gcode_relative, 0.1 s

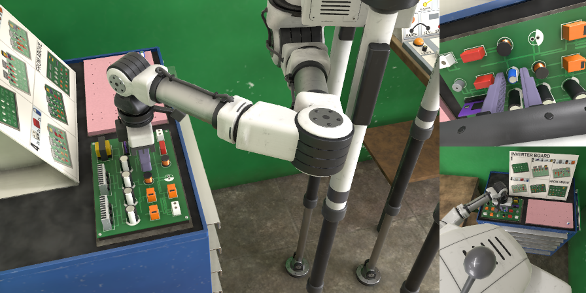R 549 221 1001, 0 0 -100, -32 95 0, 23. Base. Camera 308 914 1732, 8 -71 -70, -100 -10 -2

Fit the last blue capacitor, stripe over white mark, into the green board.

G91 G1 X-0.4 Y0.2 Z5.7
